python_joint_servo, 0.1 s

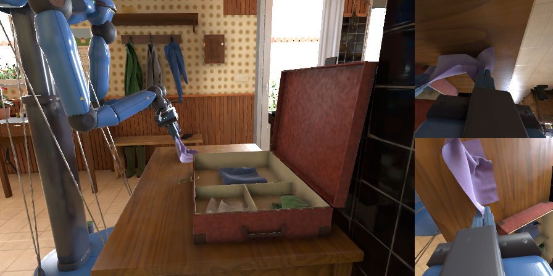R joints -46 1 108 -10 -88 -44, 410 66 130, 38 13 -92, 93 -5 37, 6. L joints 10 -17 125 10 -87 154, 401 228 128, 37 -12 -92, 31 95 0, 2. Torso joints 705. Base. Camera 505 -1019 388, 5 97 -24, 100 -6 -2
right.servo_j([-0.801, 0.009, 1.893, -0.183, -1.533, -0.770])
right.gripper.move(0.006)
left.servo_j([0.167, -0.302, 2.184, 0.183, -1.523, 2.683])
left.gripper.move(0.002)
torso.move(0.705)
base.move(0.000, 0.000, 0.000)

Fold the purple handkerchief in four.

right.servo_j([-0.819, -0.016, 1.871, -0.166, -1.505, -0.751])
right.gripper.move(0.000)
left.servo_j([0.181, -0.337, 2.161, 0.187, -1.496, 2.654])
left.gripper.move(0.006)
